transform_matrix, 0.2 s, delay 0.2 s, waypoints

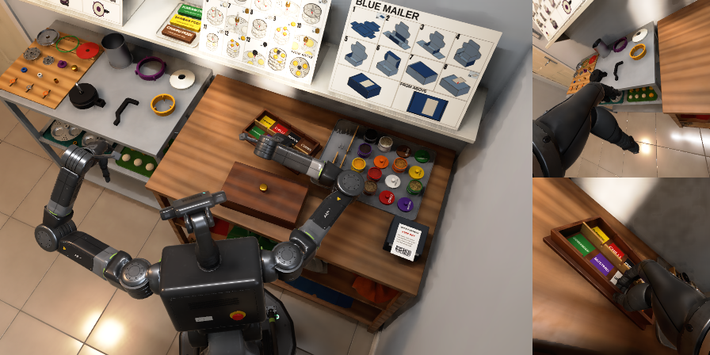R 572 -250 38, 1 0 -100, 83 -56 1, 2, tips 17 39 124, 22 57 125, 9 55 125, -10 42 56, -22 41 51. L 479 328 229, 0 0 -100, -100 0 0, 96, tips 15 12 123, 21 -106 124, 4 -106 125, -13 -107 122, -28 -104 102. Base. Camera -338 -150 1471, 49 -3 -87, -11 -99 -3
right matrix: 0.556 0.831 0.007 0.572 0.831 -0.556 -0.005 -0.250 0.000 0.008 -1.000 0.038; gripper: 0.002; thumb: 0.017 0.039 0.124; index: 0.022 0.057 0.125; middle: 0.009 0.055 0.125; ring: -0.010 0.042 0.056; little: -0.022 0.041 0.051
left matrix: 0.000 -1.000 -0.002 0.479 -1.000 0.000 -0.001 0.328 0.001 0.002 -1.000 0.229; gripper: 0.096; thumb: 0.015 0.012 0.123; index: 0.021 -0.106 0.124; middle: 0.004 -0.106 0.125; ring: -0.013 -0.107 0.122; little: -0.028 -0.104 0.102
base: 0.000 0.000 0.000

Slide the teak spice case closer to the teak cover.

right matrix: 0.552 0.834 0.000 0.559 0.834 -0.552 -0.003 -0.237 -0.003 0.002 -1.000 0.038; gripper: 0.000; thumb: 0.017 0.068 0.111; index: 0.021 0.042 0.119; middle: 0.005 0.039 0.117; ring: -0.010 0.043 0.056
left matrix: 0.000 -1.000 -0.002 0.480 -1.000 0.000 -0.001 0.328 0.001 0.002 -1.000 0.228
base: 0.000 0.000 0.002
